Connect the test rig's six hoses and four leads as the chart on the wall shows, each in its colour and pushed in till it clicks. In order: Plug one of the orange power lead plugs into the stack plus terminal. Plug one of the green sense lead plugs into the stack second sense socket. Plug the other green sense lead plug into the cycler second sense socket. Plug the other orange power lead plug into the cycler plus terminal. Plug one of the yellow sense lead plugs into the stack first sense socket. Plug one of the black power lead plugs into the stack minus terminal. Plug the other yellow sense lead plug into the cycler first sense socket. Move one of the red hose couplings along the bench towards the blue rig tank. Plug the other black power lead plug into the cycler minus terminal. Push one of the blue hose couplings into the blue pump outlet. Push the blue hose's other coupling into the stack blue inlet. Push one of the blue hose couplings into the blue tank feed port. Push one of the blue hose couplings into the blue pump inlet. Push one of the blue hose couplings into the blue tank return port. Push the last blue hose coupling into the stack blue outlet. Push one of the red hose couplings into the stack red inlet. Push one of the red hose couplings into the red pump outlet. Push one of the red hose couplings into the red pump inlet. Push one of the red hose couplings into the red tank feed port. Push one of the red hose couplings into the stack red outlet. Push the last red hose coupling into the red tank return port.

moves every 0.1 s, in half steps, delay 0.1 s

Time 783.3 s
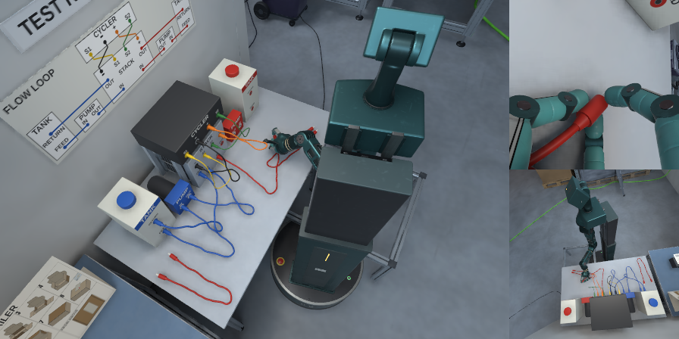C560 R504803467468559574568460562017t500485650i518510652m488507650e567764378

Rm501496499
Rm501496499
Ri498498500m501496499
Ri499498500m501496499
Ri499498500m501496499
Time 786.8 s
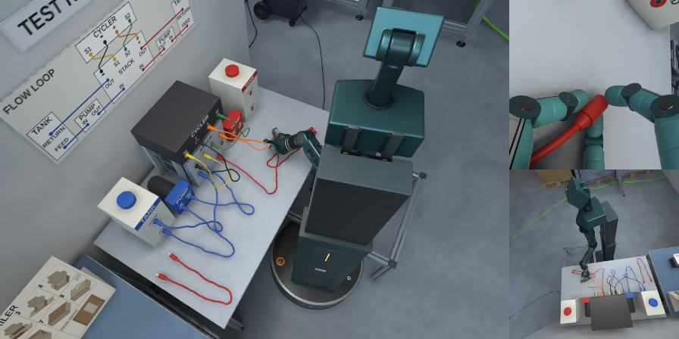C560 R504803467468559574568460562016t500485651i518510652m488507651e567764378

Ri498497499m502496499
Ri498497499m502496499
Ri498497499m502496498
Ri498497499m502496498
Ri498497498m502496498
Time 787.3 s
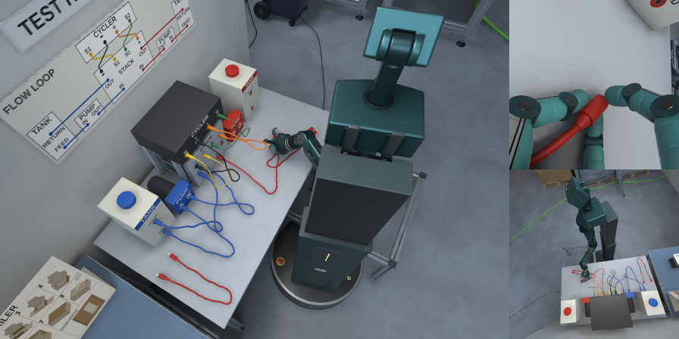C560 R504803467468559574568460562016t500485651i518510652m488507651e567764378

Ri498497499m501497499
Ri498497499m501497499
Ri498497499m502497499
Ri498496499m502496499
Ri498496499m502496499
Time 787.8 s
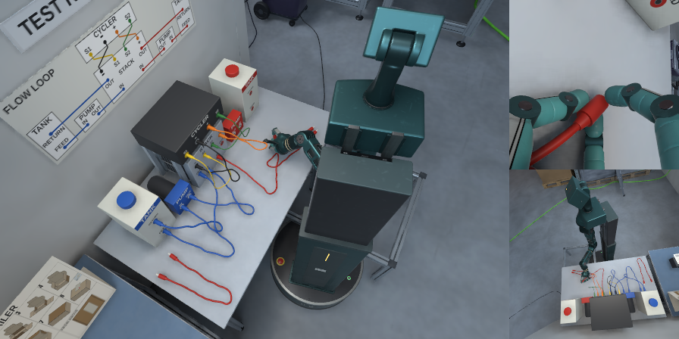C560 R504803467468559574568460562016t500485651i518510652m488507651e567764378

Ri498496499m502496498
Ri498496499m502496498
Ri498496498m502497498
Ri498496499m501497499
Rt499503499i497495498m503496498
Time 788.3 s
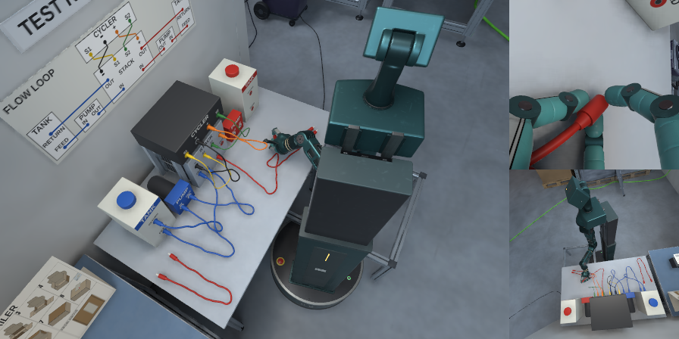C560 R504803467468559574568460562016t500485651i518510652m488507651e567764378

R500498500t499507497i491492495m508492495
R500494500t499511495i484488491m513488491
Ri485488491m513488491
Ri485488491m513489491
R500498500i486488491m512489491
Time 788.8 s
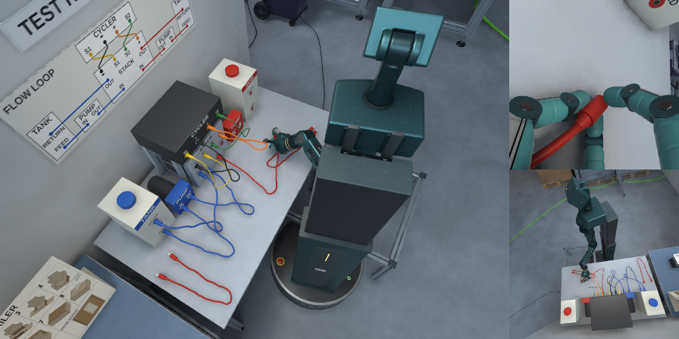C560 R504803467468559574568460562014t500487651i517510651m489506650e567764378

Ri486488491m512489491
Rt499510494i486488491m512489491
Rt499510494i486488491m512489491
Rt499510495i486488492m512489492
Rt499510495i486488492m512489492
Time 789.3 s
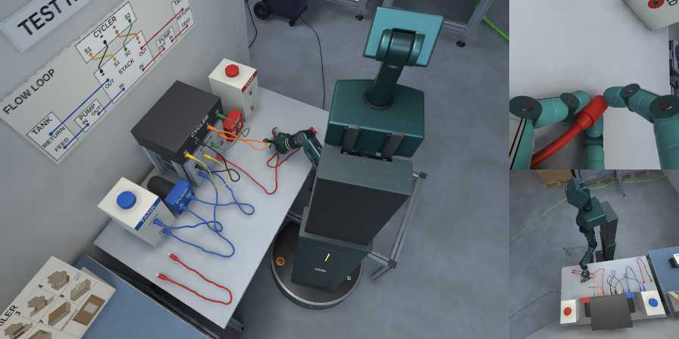C560 R504803467468559574568460562013t500487650i517510651m489506650e567764378

Rt499510495i486488491m512489492
Rt499510495i486488491m512489492
Rt499510495i486488492m512489492
Rt499510495i486488492m512489492
Rt499510495i486488492m512488492
Rt499510495i486488492m512488492
Ri486488491m512488491
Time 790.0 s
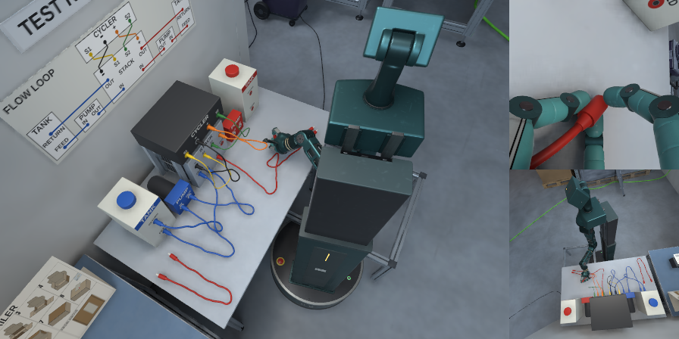C560 R504803467468559574568460562013t500487650i517510652m489506650e567764378

Rt499510495i486488491m512488491
Ri486488491m512488491
Ri486488491m512488491
Ri486488491m512488491
Ri486488491m512488491
Rt499511495i486488492m512488492
Rt499511495i486488492m512488492
Rt499511494i486488491m512488491
Rt499510494i486488491m512488491
Rt499510494i486488491m512488491
Rt499510494i486488491m512488491
Rt499510495i486488491m512488492
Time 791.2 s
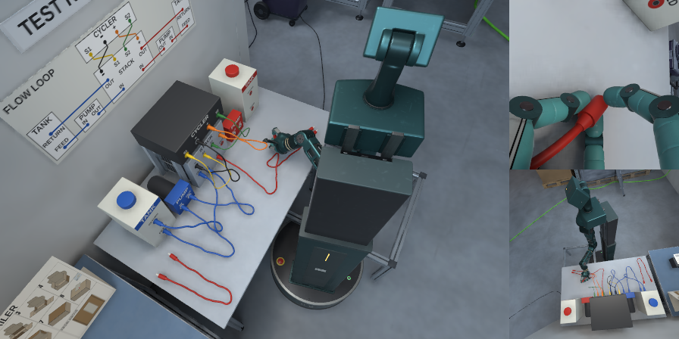C560 R504803467468559574568460562013t500487650i517510652m489506650e567764378

Rt499510495i486488491m512488492
Rt499510495i486488491m512488492
Ri486488491m512488491
Ri486488491m512488491
Ri486488491m512488491
Rt499511494i486488491m511488491
Rt499511494i486488491m511488491
Rt499511495i486488491m511488492
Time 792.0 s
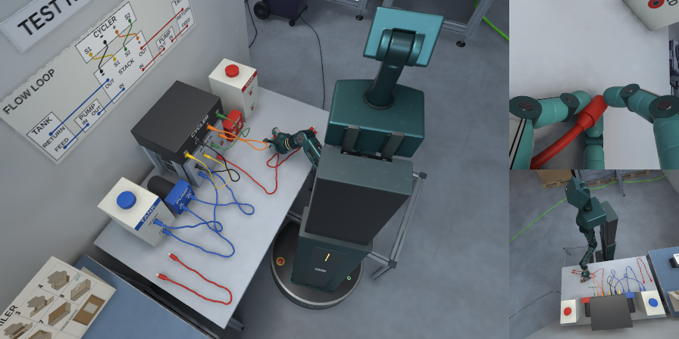C560 R504803467468559574568460562013t500487650i517510652m489506650e567764378

Rt499510495i486488491m511488492
Rt499510495i486488491m511488492
Rt499511494i486488491m511488492
Rt499511494i486489491m511488492
Rt499511494i486489491m511488492
Rt499511495i486489491m511488492
Rt499510495i486489492m511488492
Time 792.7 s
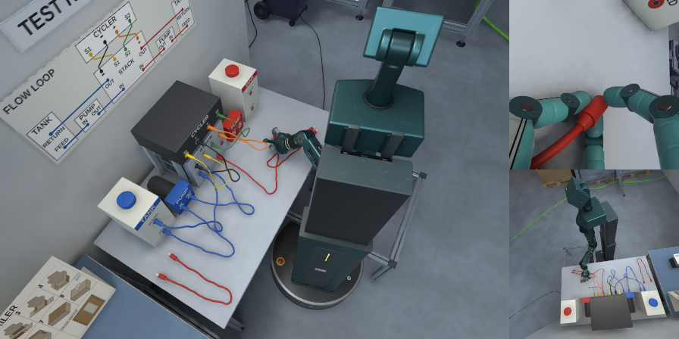C560 R504803467468559574568460562013t500487650i517510651m489506650e567764378

Rt499511495i486489492m511488492
Rt499511494i486489491m511488492
Rt499511494i486489491m511488492
Rt499511494i486489491m511488492
Rt499511494i486489491m511488492
Rt499511494i486489491m511488492
Rt499511494i486489491m511488492
Rt499511494i486489491m511488492
Rt499511494i486489491m511488492
Rt499511494i486489491m511488492
Rt499511494i486489491m511488492
Rt499511494i486489491m511488492
Rt499511494i486489491m511488492
Rt499511494i486489491m511487492
Rt499511494i486489491m511487492
Rt499511494i486489491m511487492
Rt499511494i486489491m511487492
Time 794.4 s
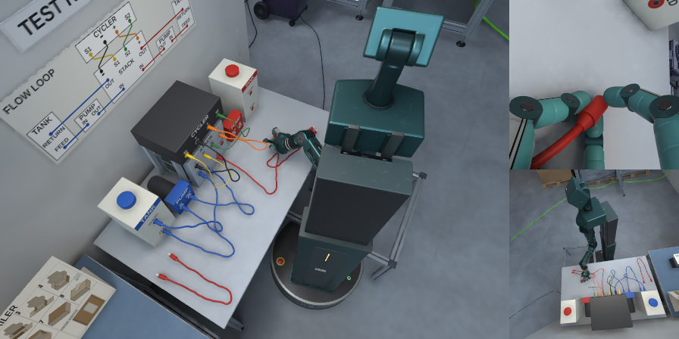C560 R504803467468559574568460562013t500487650i517510651m489506650e567764378

Rt499511494i486489491m511487492
Rt499511494i486489491m511487492
Rt499511494i486489491m511487492
Rt499511494i486489491m511487492
Rt499511494i486489491m511487492
Rt499511494i486489491m511487492
Rt499511494i486489491m511487492
Rt499511494i486489491m511487492
Rt499517490i478485485m519483485
R500498500t499519489i476483483m521482483
R501498498t499510495i487491493m511490493
Rt500499500i500500501m500500501
Rt500498500i501501500m499501500
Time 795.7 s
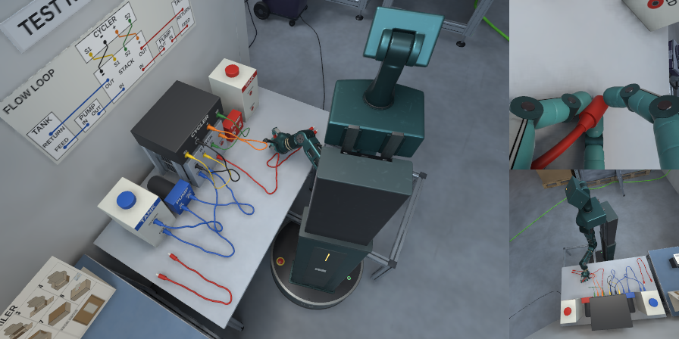C560 R504802467468559574568460562012t500488650i517510651m489506650e567764378

Rt500498500i501501500m498501500
Rt500498500i501501499m498501499
Rt500498500i502501500m498501500
Rt500489501i508504500m491505501
Rt500488501m489506501
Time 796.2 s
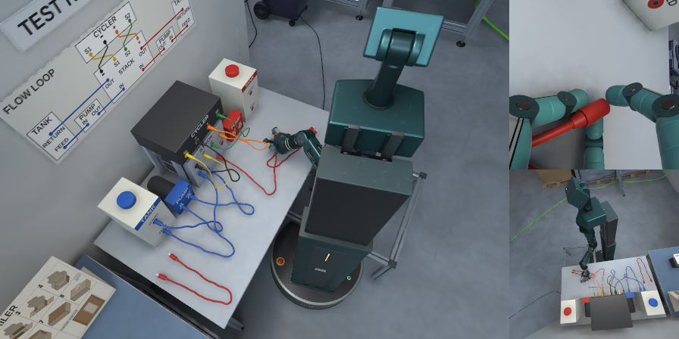C560 R504802467468559574568460562020t500484651i519511652m486508651e567764377

Rt500490501m490506501
Rt500495501i502501501
Rt500495501
Rt500495501m498501501
R499494504
R499478508t500495502m498501501
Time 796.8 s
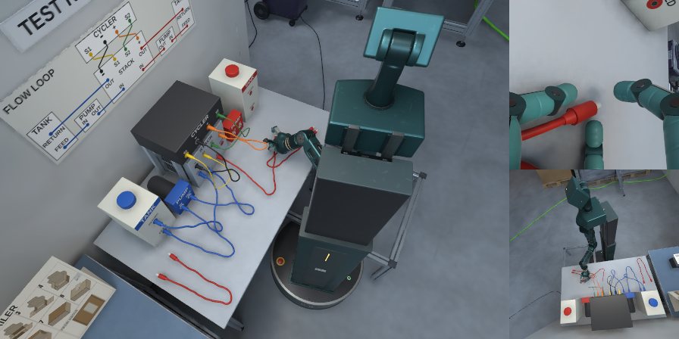C560 R504802467468559574568460561041t500472652i526515653m475514652e567764377

R501466513t500497501
R501464513t500501500m499500500
R500474511
hold
Rm501500500
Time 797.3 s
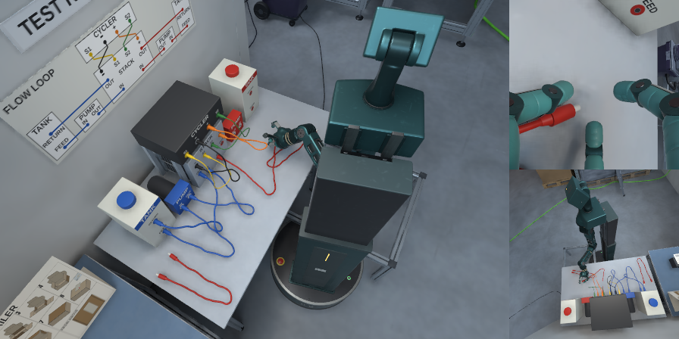C560 R504795470468559574568460562045t500469653i526515653m474515653e566764380

R500498500
hold
R500500500
R499498497494504500500
R498494495484512496500
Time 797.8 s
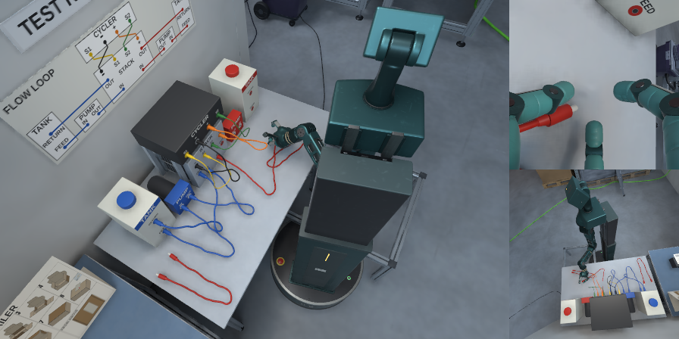C560 R504795470468559574568460562044t500470653i526515653m474515653e566764380

R495486492474522490500
R494482487460530487500
R495478485451536488500t500505500i495497500m505497500
R497480486448538491500
R499480487449538494500t500505500i495497500m505497500
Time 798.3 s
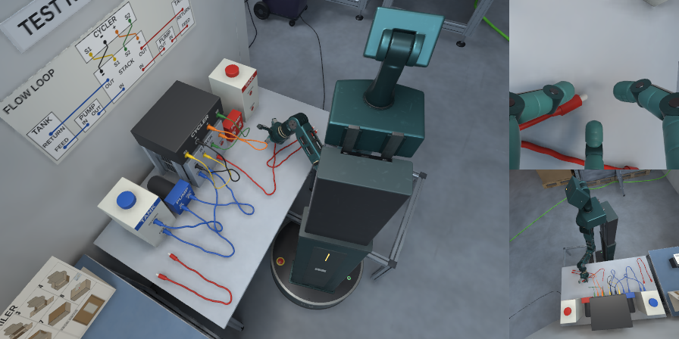C560 R504792467487579559577471556042t500471653i525515653m475514653e559763390

R499482485450538496500t500504499i495497498m505497498
R500484487455532500500t500511496i486492494m513492494
R502488490467524503500t500503499i496498499m503498499
R500494494480516501500t500506498i492496497m507496497
Rt500496502i507504503m493504503
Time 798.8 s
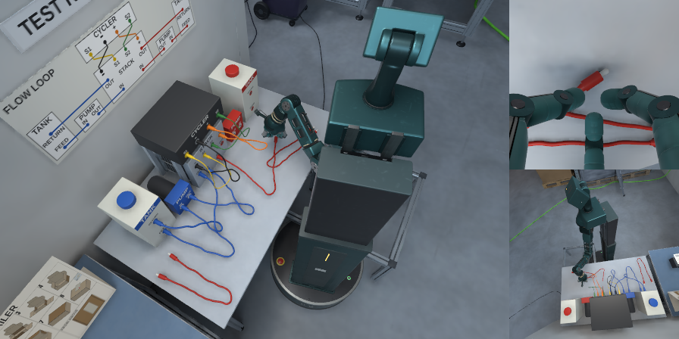C560 R504788462502597524591488539016t500482650i513508650m487508649e550760405

Rt500496502
hold
hold
R503522510499496502500
R504544517499494502500
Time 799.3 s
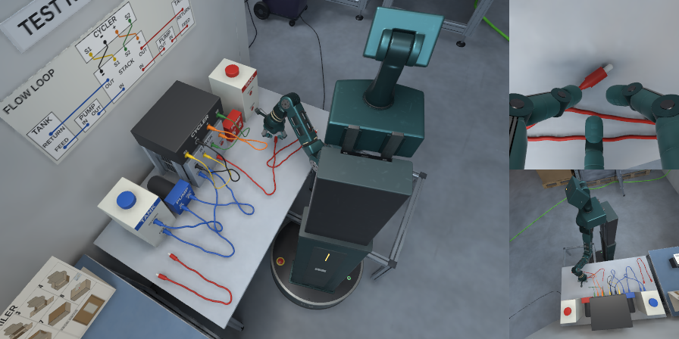C560 R504788462503598521593490536029t500477652i519511652m480511652e550759406

R506556519500494500500
R503556516500494500500
R503552510500496500500
R501542503
R501524498
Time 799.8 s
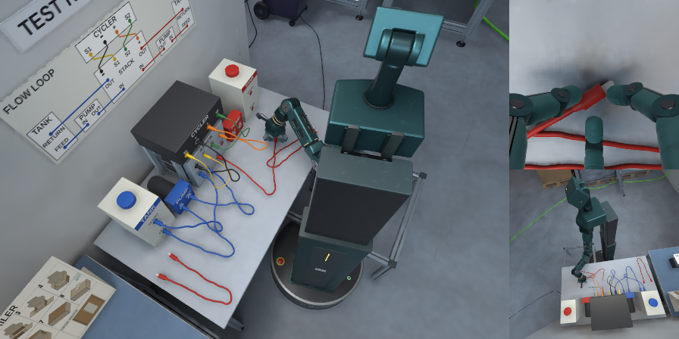C560 R505801466501598520591490541029t500477652i520511652m480511652e551760406

Rt500503500m502499500
R501506496500500500500t500505500i499500500m504498500
R500506496503500499500t500505500
R500506496503500499500t500505500m504498500
R500506494503500499500t500504500i499500500m504498500
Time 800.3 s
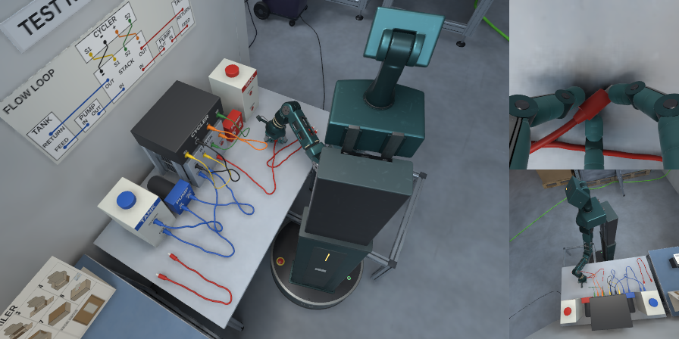C560 R505803466501597522591489541026t500481652i522512652m483510652e552760404

Rt500501500m504498500
Rt500502499i495497498m503498499
Rt500505497i491495496m506497496
R501506498501500498500t500506497i490494496m507496496
R501506496511500498500
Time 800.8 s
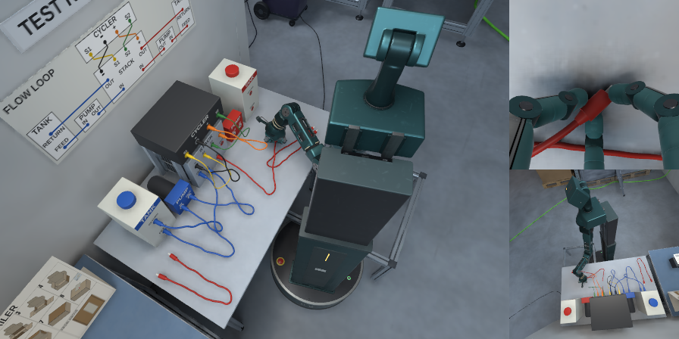C560 R505804465501597524591489541022t500484652i521512652m485508652e552760403

R500504494522500498500i492495497m506497497
R501504492534500495500
R501504492543500494500
R501504492546500496500
R501506492547500494500
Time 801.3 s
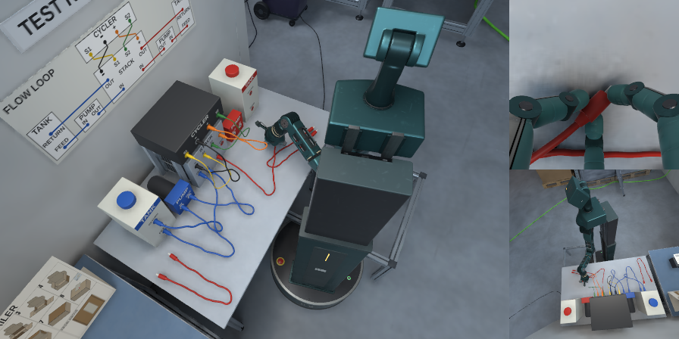C560 R505803464504589546590477537020t500485651i520512652m486508651e557763393

R500506494547500494500
R500506494544500495500
R500504494537500497500
R500502496526500499500
R501502498515498499500t500503499
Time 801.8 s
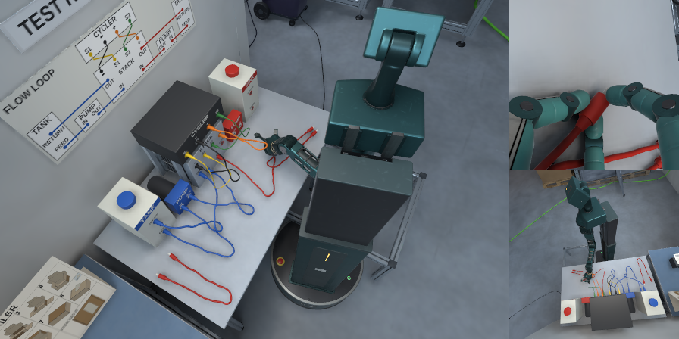C560 R505803464507564577589462524018t500486651i519511652m487508651e566764381

R500500500
Rt500501499i498499499m502499499
hold
hold
Rt500502500i499499500
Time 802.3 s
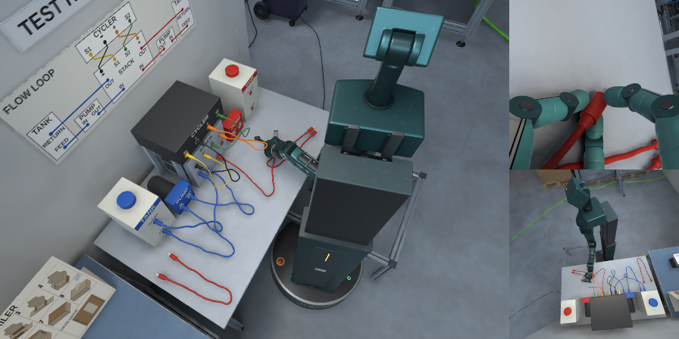C560 R505803464506559581589460522017t500486651i517510651m487508651e568764379

hold
hold
Rm503498499
Rt500503499i498498499m503497499
Rm503497499
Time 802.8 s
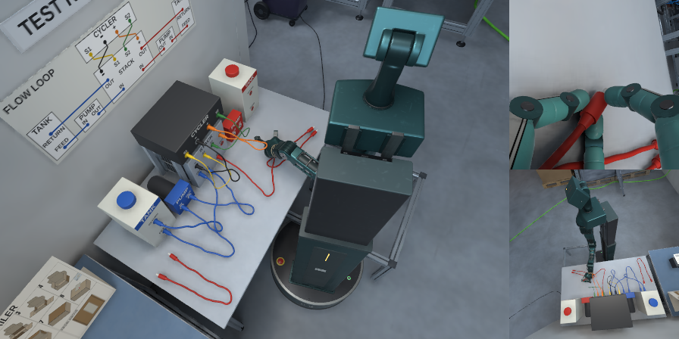C560 R505803464506559581589460522017t500486652i518510651m487508651e568764379

hold
hold
Ri498498499m503497499
Ri498498499m503497499
Ri498498499m503497498
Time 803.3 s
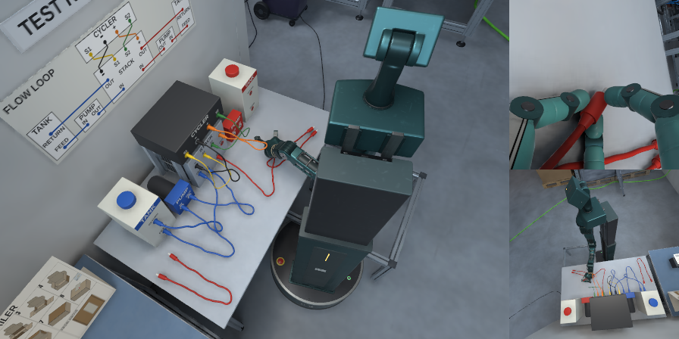C560 R505803464506559581589460522016t500486652i518510651m487508651e568764379

Rm503497498
Rm503496498
Rm502496498
Rm502496498
Rm502496498
Rm502496499
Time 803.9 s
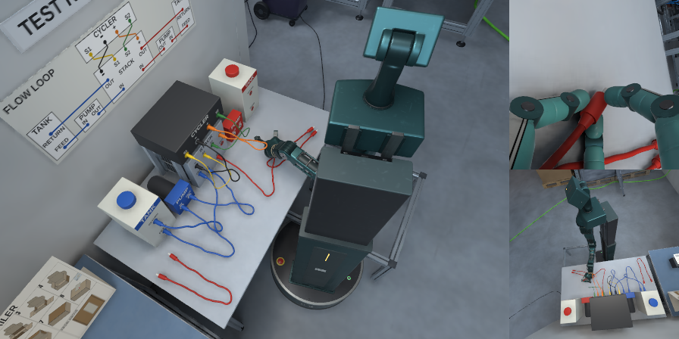C560 R505803464506559581589460522016t500486652i518510651m487508651e568764379

Ri498498500m502496499
Ri498498500m502496499
Rt500503498i499498499m503496498
Rm503496498
Rm503496498
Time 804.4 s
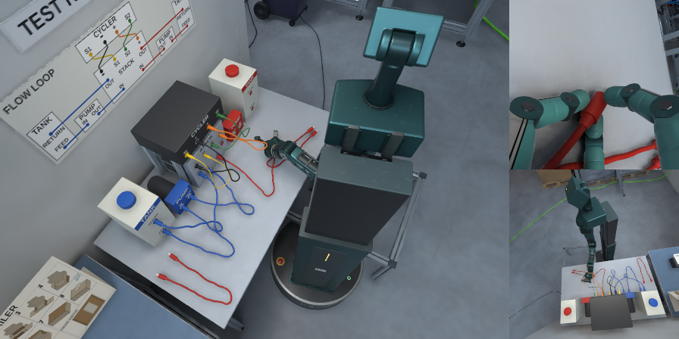C560 R505803464506559581589460522016t500486652i517510652m487508651e568764379

Rm502496499
Rm502496499
Ri499499500m502496499
Rt500504499i499499500m502496498
Ri499499500m502495498
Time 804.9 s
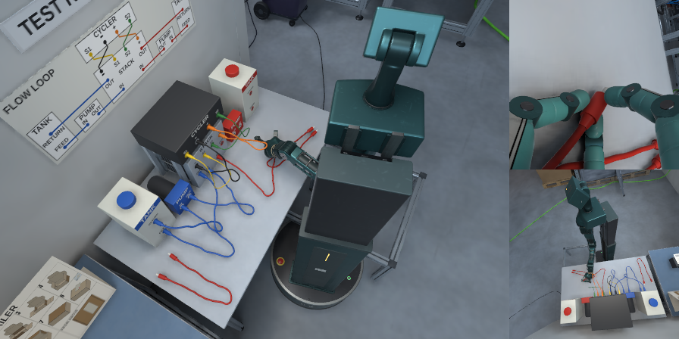C560 R505803464506559581589460522016t500486651i518510651m487507651e568764379

Ri499498500m502495498
Rm503495498
Ri499498499m503495498
Ri499498499m503495498
Rm503495498
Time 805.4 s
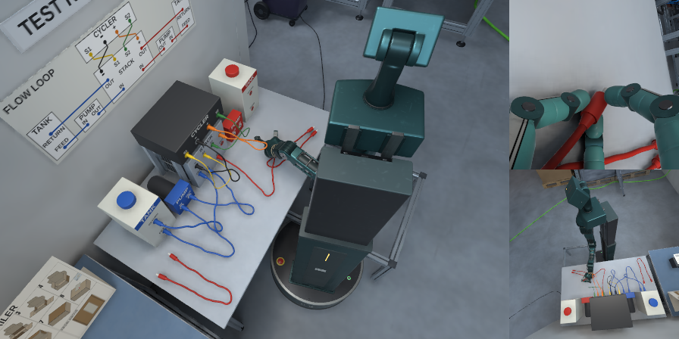C560 R505803464506559581589460522016t500486652i518510652m487507651e568764379

Rm503495498
Rm503496498
Rm503496498
Ri499499499m503496498
Rm503496498
Ri499499500m503496498
Ri499499500m503496498
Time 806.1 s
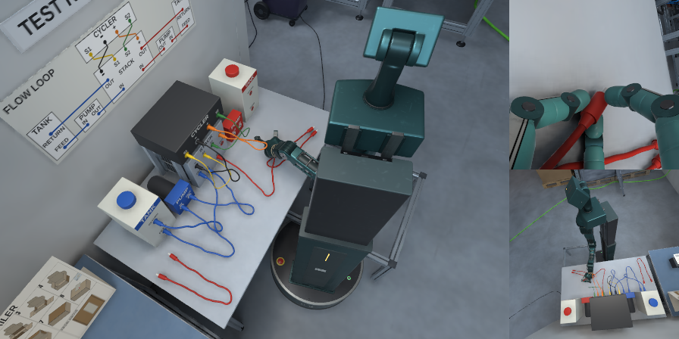C560 R505803464506559581589460522016t500487652i518510651m487507651e568764379

Ri499498500m503496498
Rm503496498
Ri499498499m503496498
Ri499498499m503496498
Ri499499499m503496498
Ri500499500m503496498
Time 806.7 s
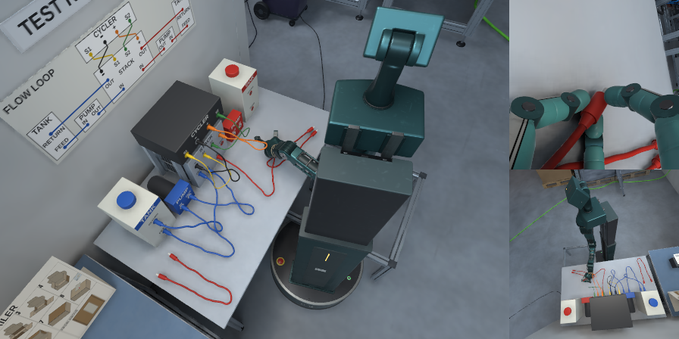C560 R505803464506559581589460522016t500487652i518510651m487507651e568764379

Ri500499500m503496498
Ri499498500m503496498
Ri499498499m503496498
Rm503496498
Rm503496498
Ri500499500m503496498
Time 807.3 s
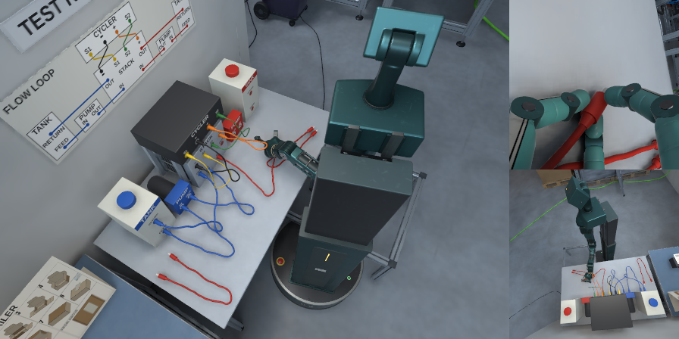C560 R505803464506559581589460522016t500487652i518510651m487507651e568764379

Ri500499500m503496498
Ri499499500m503496498
Ri499498500m503496498
Ri499498500m503496498
Ri499498500m503496498
Ri499498499m503496498
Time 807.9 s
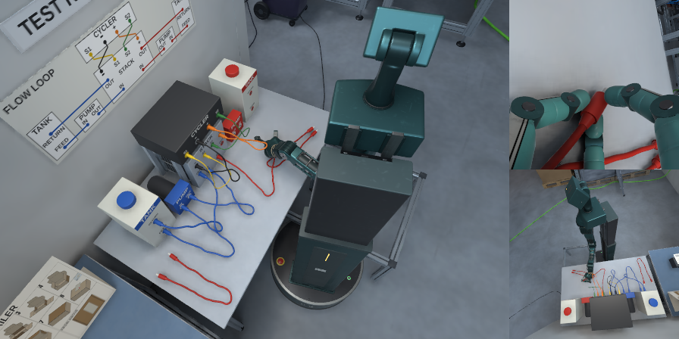C560 R505803464506559581589460522016t500487652i518510652m487507651e568764379

Ri500498499m502496498
Ri500499499m502496498
Ri500499500m503496499
Ri499498500m503496499
Ri499498500m503496498
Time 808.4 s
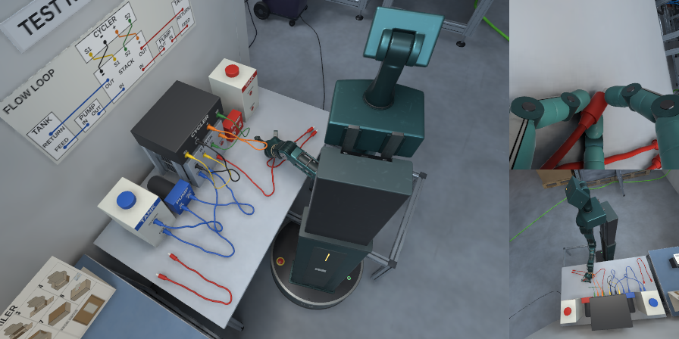C560 R505803464506559581589460522016t500487652i518510651m487508651e568764379

Ri499498500m503496498
Ri500498500m502496498
Ri500498499m502496498
Ri500498499m502496498
Ri500498499m503496498
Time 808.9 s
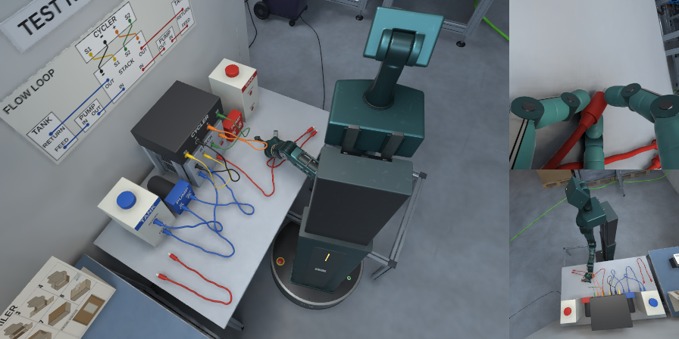C560 R505803464506559581589460522016t500487652i518510652m487508651e568764379

Ri500498500m503496499
Ri500498500m503496499
Ri500498500m503496498
Ri499498500m503496498
Ri499498500m503496498
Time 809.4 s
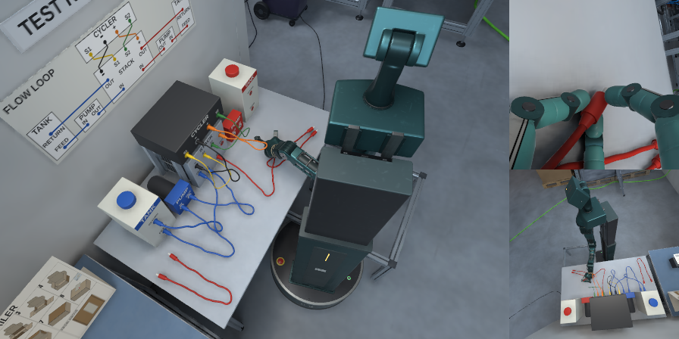C560 R505803464506559581589460522016t500487652i518510652m487507651e568764379

Ri499498500m502496498
Ri500498499m502496498
Ri500498499m502496498
Ri500498499m503496498
Ri500498500m503496498
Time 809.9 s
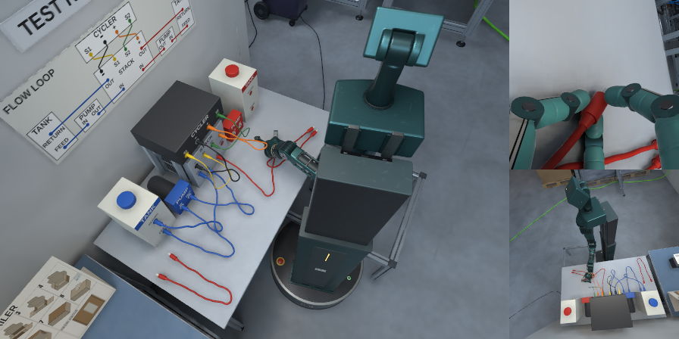C560 R505803464506559581589460522016t500487652i518510651m487508651e568764379

Ri500498500m503496498
Ri500498500m503496498
Ri499498500m503496499
Ri499498500m503496499
Ri500498500m503496499
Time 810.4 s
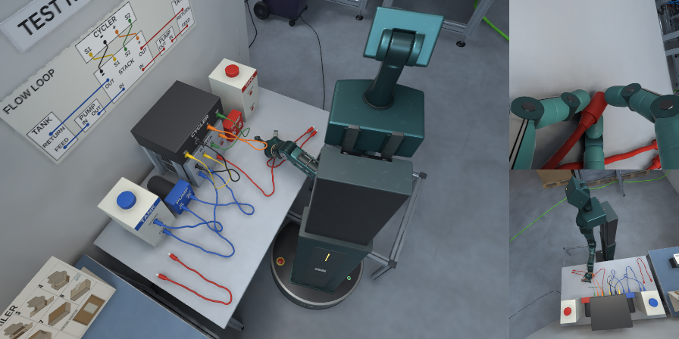C560 R505803464506559581589460522016t500487652i518510652m487507651e568764379

Ri500498499m503496498
Ri500498499m502496498
Ri500498500m503496498
Ri500498500m502496498
Ri500498500m503496498
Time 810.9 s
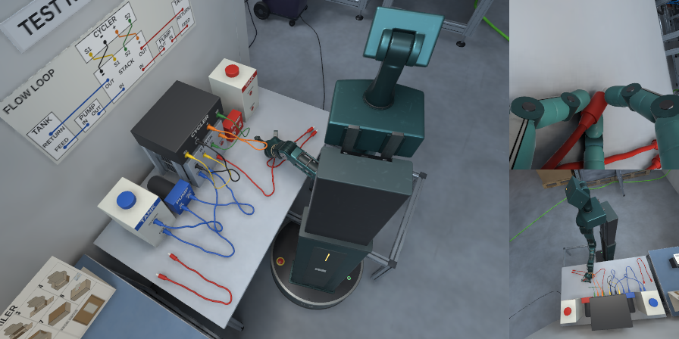C560 R505803464506559581589460522016t500487652i518510652m487507651e568764379

Ri499498499m503496498
Ri500498499m503496498
Ri500498499m503496498
Ri500498500m503496498
Ri500498500m503496498
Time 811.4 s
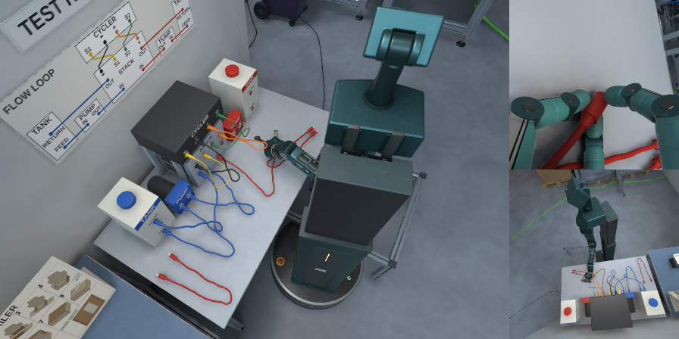C560 R505803464506559581589460522016t500487652i518510651m487507651e568764379

Ri500498500m503496498
Ri500498500m503496498
Ri500498500m503496498
Ri499498500m503496498
Ri499498499m502496498
Ri500498499m502496498
Ri500498499m503496498
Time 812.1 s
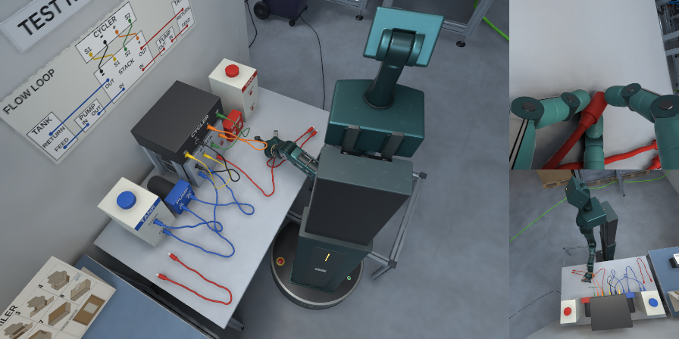C560 R505803464506559581589460522016t500487652i518510652m487507651e568764379

Ri500498500m503496498
Ri500498500m503496498
Ri500498500m503496499
Ri500498500m503496499
R500498500t499507496i495495497m506493496
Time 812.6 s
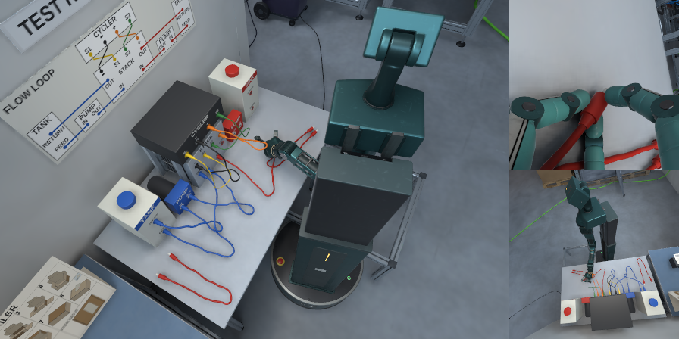C560 R505803464506559581589460522016t500487652i518510652m487507651e568764379

R500494500t499511494i488491494m512489492
R500492500500502500500t499513493i485490492m514488490
Ri487490493m514488491
Rt499512493i488491493m514488490
Rt499512493i488491493m514488490
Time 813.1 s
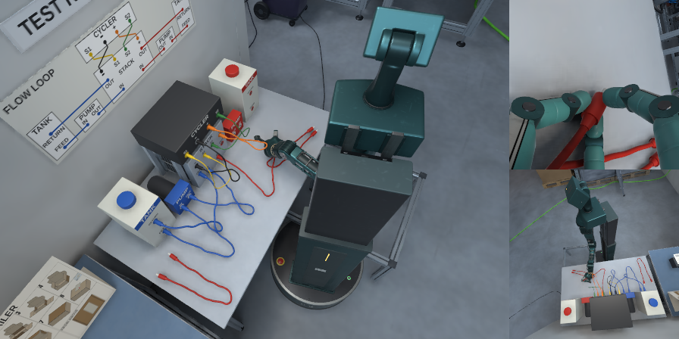C560 R505802463507559581589460522013t500488651i516509651m488507651e568764379

Rt499512493i488491493m514488490
Rt499512494i488491494m514488491
Rt499512494i488491494m514488491
Rt499512494i488491494m514488491
Rt499512493i488491493m514487490
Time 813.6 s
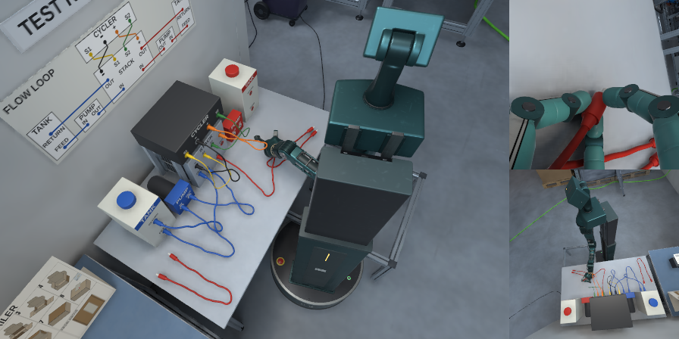C560 R505802464507559581589460522013t500488651i516509651m488507651e568764379

Rt499512494i488491493m514487491
Rt499512493i488491493m514487490
Rt499512493i488491493m514487490
Rt499512493i488491493m514487490
Rt499512494i488491493m514487490
Rt499512494i488492493m514487490
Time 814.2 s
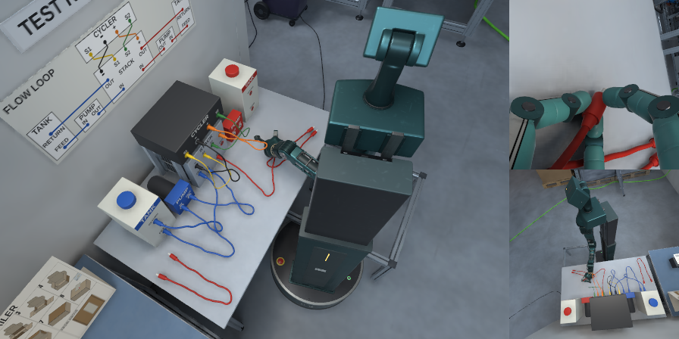C560 R505802464507559581589460521013t500488651i516509651m488507651e568764379

Rt499512494i488492493m514487490
R500498500500498500500t499512493i488492493m514487490
R501484496501488496500t499512493i488492493m514487490
R500472494503476493500t499512493i489492493m514487490
R492478493504462489500t499512494i489492493m514487490
